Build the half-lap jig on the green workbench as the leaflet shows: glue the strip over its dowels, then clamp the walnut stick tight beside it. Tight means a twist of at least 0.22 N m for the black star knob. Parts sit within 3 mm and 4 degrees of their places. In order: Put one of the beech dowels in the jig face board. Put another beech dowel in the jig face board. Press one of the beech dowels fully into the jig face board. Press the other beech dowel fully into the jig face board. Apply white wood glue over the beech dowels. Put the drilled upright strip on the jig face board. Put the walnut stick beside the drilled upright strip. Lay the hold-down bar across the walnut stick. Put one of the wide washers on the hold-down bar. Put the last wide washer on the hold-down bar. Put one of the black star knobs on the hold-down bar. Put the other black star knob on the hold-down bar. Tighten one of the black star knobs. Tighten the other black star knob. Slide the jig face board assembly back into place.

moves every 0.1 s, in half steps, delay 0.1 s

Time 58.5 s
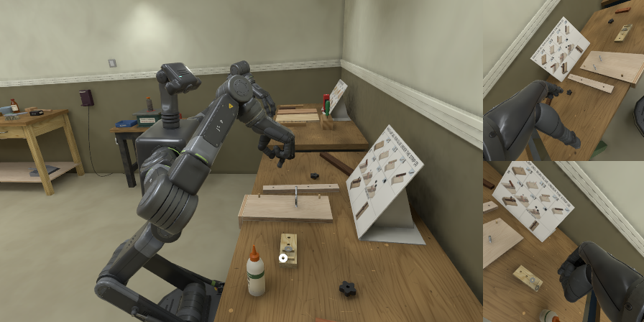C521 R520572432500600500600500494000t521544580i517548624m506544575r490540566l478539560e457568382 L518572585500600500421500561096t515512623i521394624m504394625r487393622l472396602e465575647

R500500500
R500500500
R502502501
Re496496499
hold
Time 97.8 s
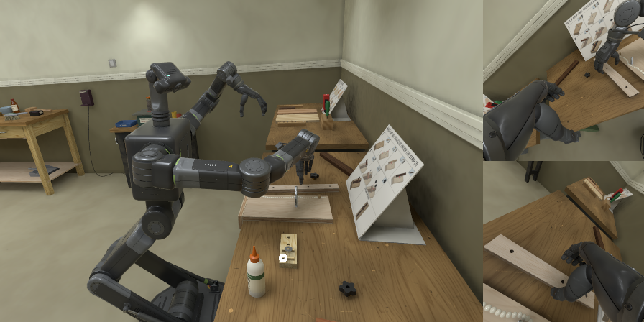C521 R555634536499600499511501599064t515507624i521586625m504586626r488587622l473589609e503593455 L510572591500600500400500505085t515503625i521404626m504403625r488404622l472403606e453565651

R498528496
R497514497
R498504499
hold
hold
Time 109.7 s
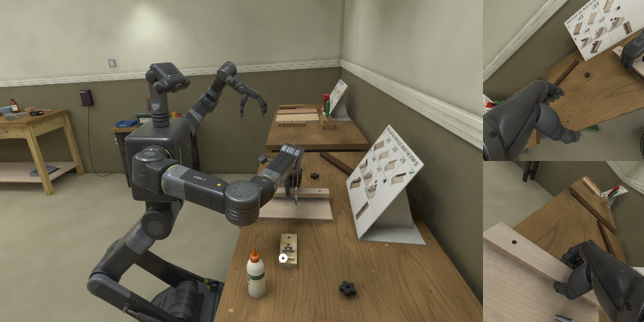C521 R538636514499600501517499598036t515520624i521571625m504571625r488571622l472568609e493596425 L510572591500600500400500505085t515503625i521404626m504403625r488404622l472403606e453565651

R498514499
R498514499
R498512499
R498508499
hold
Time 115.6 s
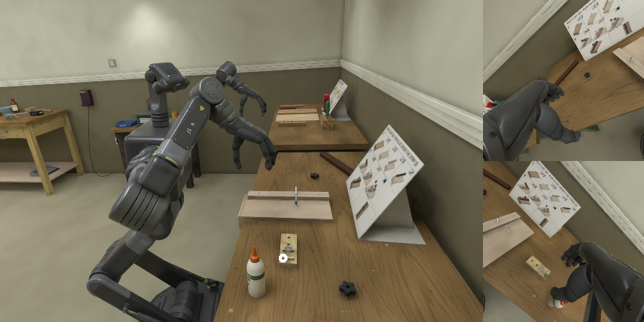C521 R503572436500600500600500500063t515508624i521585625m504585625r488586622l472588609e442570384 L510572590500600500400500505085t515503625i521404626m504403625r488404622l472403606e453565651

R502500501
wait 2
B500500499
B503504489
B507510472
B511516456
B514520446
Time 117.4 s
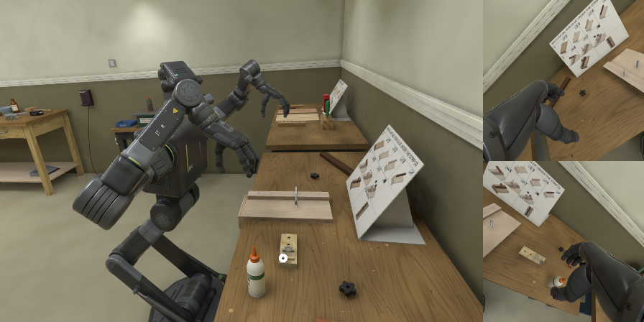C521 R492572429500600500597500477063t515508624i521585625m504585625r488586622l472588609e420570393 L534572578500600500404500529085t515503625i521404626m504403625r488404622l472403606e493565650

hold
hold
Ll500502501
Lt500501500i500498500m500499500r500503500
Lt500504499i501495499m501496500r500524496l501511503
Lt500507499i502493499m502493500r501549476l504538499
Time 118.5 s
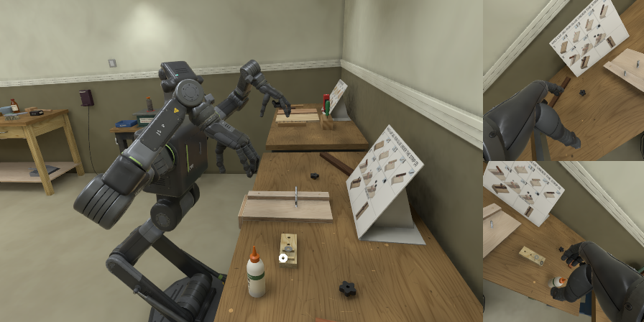C521 R492572429500600500597500477063t515508624i521585625m504585625r488586622l472588609e420570393 L534572578500600500404500529096t515512623i524394624m507394625r490460570l478462562e493565650

L504502501t500492501i500504501m500504500r500500496
L520514504500496500500t500486501i500510501m500509500
L543528508500492500500t500485501i500513501m500512500
L566544509500488500500t499487500i500512500m500512500
L582556510500486500500t499494500i500512500m500512500
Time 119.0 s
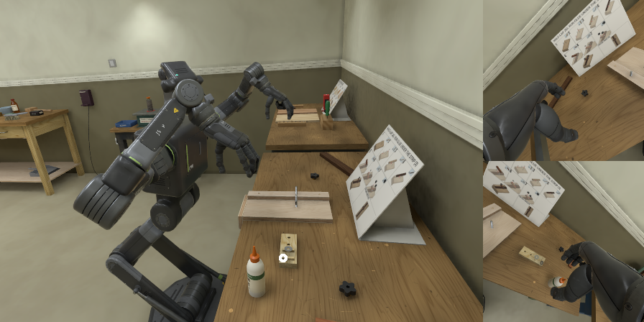C521 R492572429500600500597500477063t515508624i521585625m504585625r488586622l472588609e420570393 L540576579500600500403500525078t515498624i524406625m507404625r490460567l478462560e493566650

L590564512500484500500t500494500i500505500m500511500
L590566512501484498500t500496500i500505500m500505500
L593566512500484497500i500501500m499500500
L593564512500484497500t500492500i500504500m500501500r500499498l501499498
L593564515500482497500t501500500i500501500m500501500r500499499l501499500e526506483
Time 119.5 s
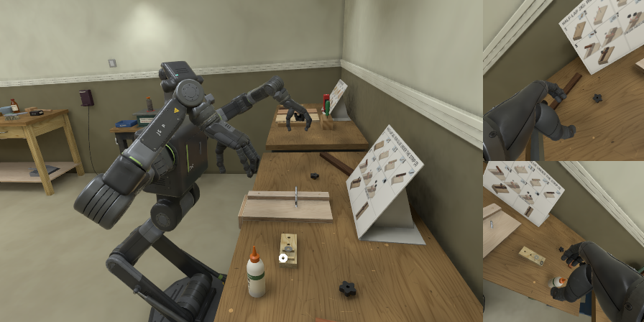C521 R492572429500600500597500477063t515508624i521585625m504585625r488586622l472588609e420570393 L566594582499600500400499510059t515489624i524415625m506414625r490460566l479461560e499571647

L593566517500482497500t500501500i500501500e528504480
L595566516500484497500m500501500r500500501l500500501e534506473
L592568513501484498500e539510467
L592566513500484497500
L590562512500482497500
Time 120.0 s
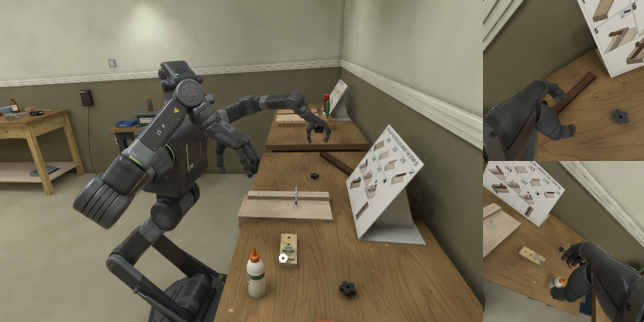C521 R492572429500600500597500477063t515508624i521585625m504585625r488586622l472588609e420570393 L590612586500600500400500495058t515490624i524416625m506416625r490460566l479461560e508573639

L589562513500482497500
L587560512500484497500
L585558512500484497500
L573556510500486497500e540516448
L547554507
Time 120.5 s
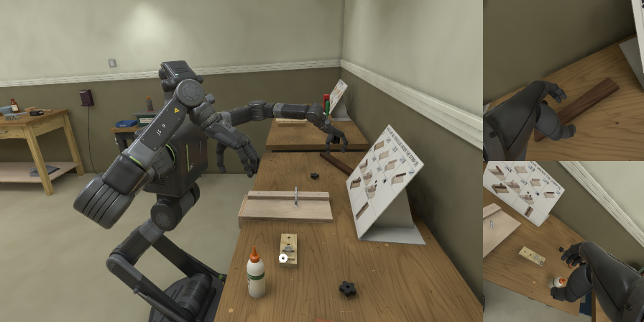C521 R492572429500600500597500477063t515508624i521585625m504585625r488586622l472588609e420570393 L612628589500600500402500481058t515490624i524416625m506416625r490460566l479461560e519578626

L520548504501496498500
L503536503
L497524503
L497512500
hold
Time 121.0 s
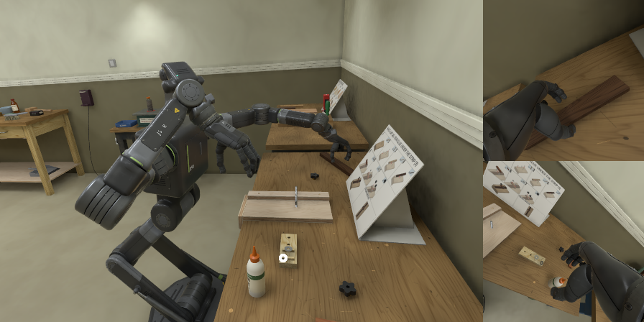C521 R492572429500600500597500477063t515508624i521585625m504585625r488586622l472588609e420571393 L614637590501600501402501479058t515490624i524416625m506416625r490460566l479461560e521581624

hold
hold
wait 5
L496496502
hold
hold
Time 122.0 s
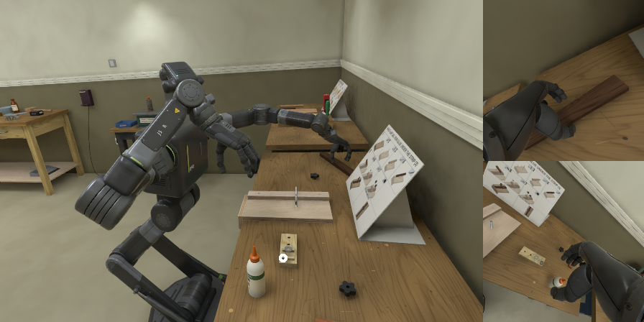C521 R492572429500600500597501477063t515508624i521585625m504585625r488586622l472588609e420571393 L614637590501600501402501479058t515490624i524416625m506416625r490460566l479461560e521581624

hold
L500510506
L502522507498500499500
L500526506
L499522504
L499512502
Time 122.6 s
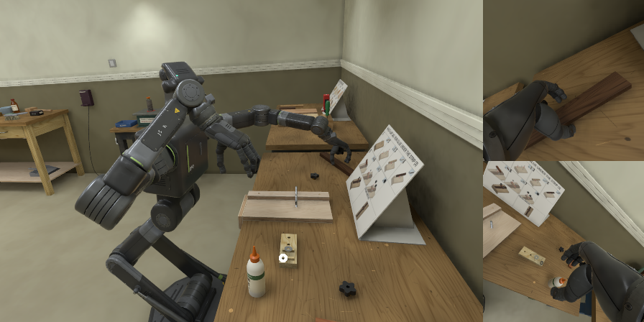C521 R492572429500600500597501477063t515508624i521585625m504585625r488586622l472588609e420571393 L615641591501600500402501479058t515490624i524416625m506416625r490460566l479461560e521583624

hold
hold
hold
Lt500495500i500505500m500505500
hold
Lt500495500i500505500m500505500
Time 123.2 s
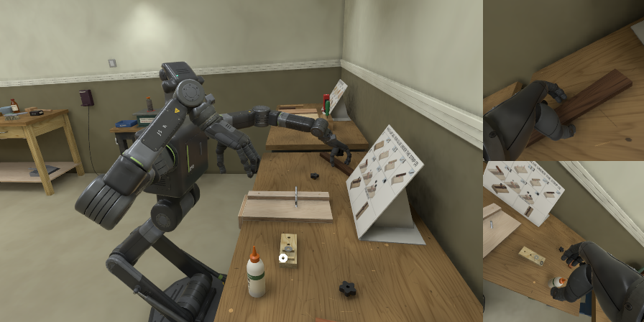C521 R492572429500600500597501477063t515508624i521585625m504585625r488586622l472588609e420571393 L615643591501600500402501479054t515488624i524419625m506419625r490460566l479461560e521584624

Lt500496500i500505500m500505500
Lt500496500i500505500m500505500
Lt500496500i500505500m500505500
Lt500496500i500505500m500505500
Lt500496500i500505500m500505500
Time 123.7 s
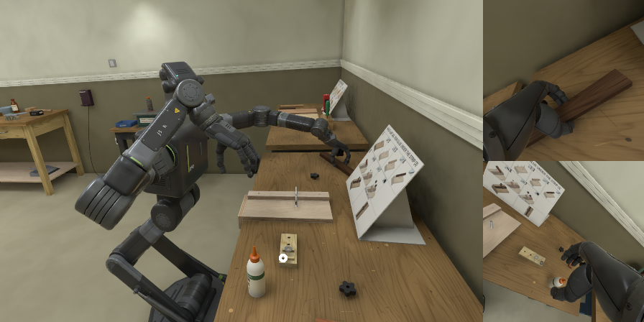C521 R492572429500600500597501477063t515508624i521585625m504585625r488586622l472588609e420571393 L615643591501600500402501479040t515481624i524426625m506426625r490460566l479461560e521584624

Lt500496500i500505500m500502500
Lt500494499i500503499m500503499r500500499l500500499
Lt501483496i499507498m500507497r500500497l500500497
Lt502473492i498512496m500512495
Lt502472492i498513497m499513496r500500497l501499497
Lt502472491i498515496m499515495r500500497l501499498
Lt503472492l501499498
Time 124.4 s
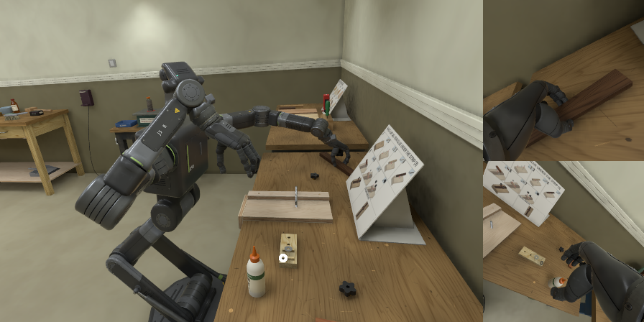C521 R492572429500600500597501477063t515508624i521585625m504585625r488586622l472588609e420571393 L615643591501600500402501479034t515478624i523429625m506429625r490460563l479460556e521584624

Lr500500497l500500498
Ll500500498
L499494502r500499497l500500498
L499484502
L500470500m500514495r500499497l500499498
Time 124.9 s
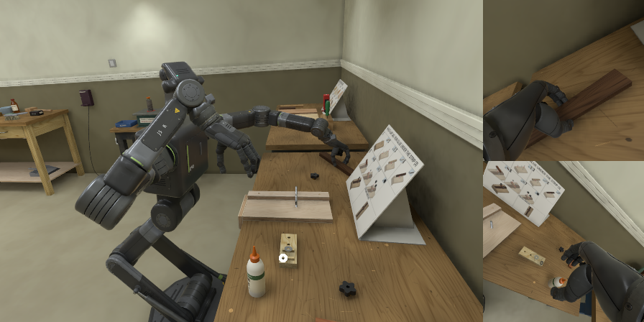C521 R492572429500600500597501477063t515508624i521585625m504585625r488586622l472588609e420571393 L615642591501600500402501479034t515478624i523429625m506429625r490459558l479460553e521583624

L498460499
L498450499
L497432500t502472491r500499499l500499499e499470502
L493418499500502500500e497462503
L480410483500510503500
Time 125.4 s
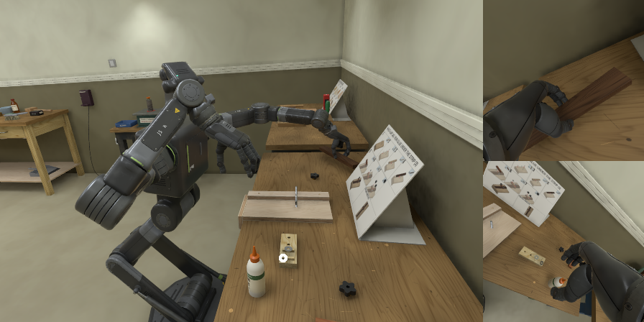C521 R492572429500600500597501477063t515508624i521585625m504585625r488586622l472588609e420571393 L615630591501600500402501479034t515478624i523429625m506429625r490458556l478458551e521580625

L466416466500522503500
L452442448500532503500
L445470442500536503500
L440488438502538504500
L440492438502540504500
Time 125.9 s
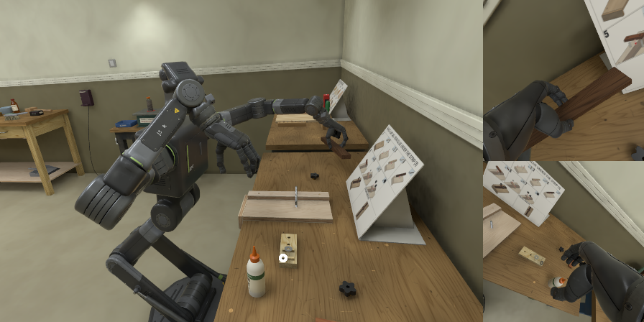C521 R492572429500600500597501477063t515508624i521585625m504585625r488586622l472588609e420571393 L603615578499600501400499506034t516478624i523429625m506429625r490458556l478458551e517574629

L440494440500540506500e491496511
L440496440499540504500e492494509
L439496439499540504500
L439500439502540504500
L442498436502540504500
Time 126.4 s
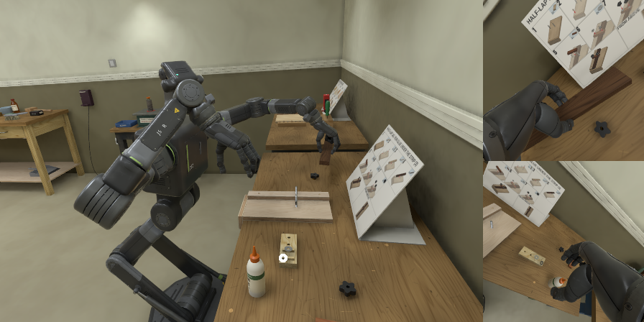C521 R492572429500600500597501477063t515508624i521585625m504585625r488586622l472588609e420570393 L587615562496600503409495541034t516478624i523429625m506429625r490458556l478458551e516573631

L442500436500538503500
L440498438500540503500
L442494442502540504500e508494488
L440494440503540503500t501472492i499514497r499499500e512492484
L439496439503538503500e513494482
